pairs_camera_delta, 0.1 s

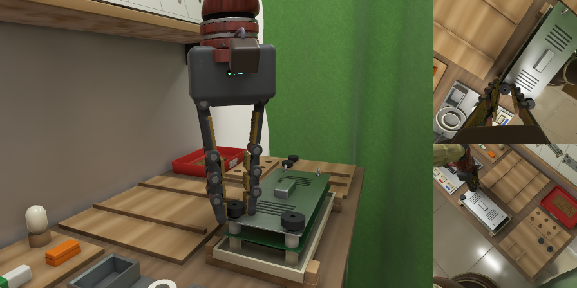R 22 68 377, 4 97 22, 99 -7 14, 25. Camera 1056, -3 -97 -22

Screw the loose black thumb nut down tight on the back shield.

position x=+0 y=-1 z=+0 rotation rx=+1.7 ry=+29.7 rz=+6.9 grip=-2
